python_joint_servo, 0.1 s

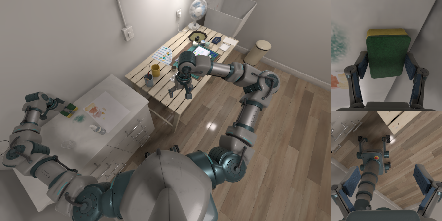R joints 115 47 -90 115 -70 98 -111, 414 -181 1062, 0 0 -100, 0 -100 0, 96. L joints 92 56 -97 49 94 -71 -49, 605 584 867, 20 4 -98, 66 74 16, 67. Torso joints 309. Base. Head -14 64. Camera 92 -13 1591, 42 -11 -90, -25 -97 0
right.servo_j([2.010, 0.827, -1.562, 2.013, -1.227, 1.712, -1.930])
right.gripper.move(0.096)
left.servo_j([1.602, 0.985, -1.690, 0.859, 1.637, -1.234, -0.864])
left.gripper.move(0.067)
torso.move(0.309)
base.move(0.000, 0.000, 0.000)
head.move(-0.249, 1.122)

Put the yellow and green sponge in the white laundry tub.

left.servo_j([1.601, 0.987, -1.689, 0.860, 1.638, -1.231, -0.865])
left.gripper.move(0.062)
